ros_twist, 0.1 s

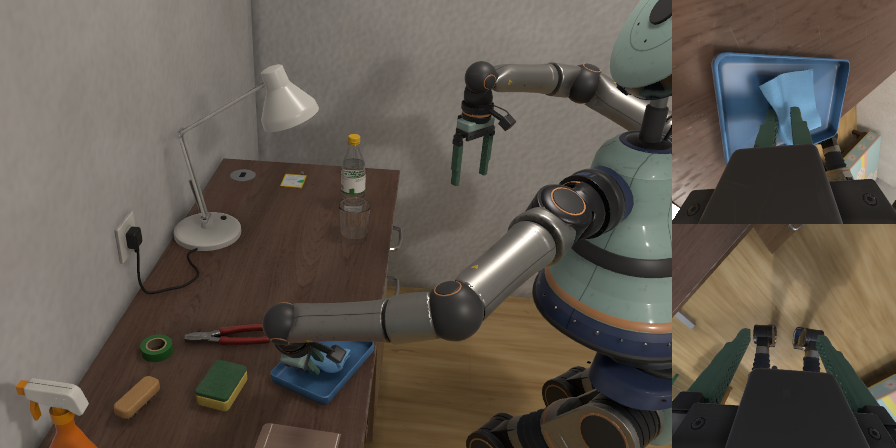R 408 49 229, 0 0 -100, 0 -100 0, 80. L 285 569 29, 28 -49 -83, 42 -72 56, 15. Camera -561 1172 950, 68 -52 -51, -60 -80 1

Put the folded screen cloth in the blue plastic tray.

right_twist: {linear: {x: 0.000, y: 0.000, z: 0.000}, angular: {x: 0.00, y: 0.00, z: 0.00}}
right_gripper: {position: 0.080}
left_twist: {linear: {x: -0.003, y: 0.005, z: 0.005}, angular: {x: 0.00, y: 0.00, z: 0.00}}
left_gripper: {position: 0.017}
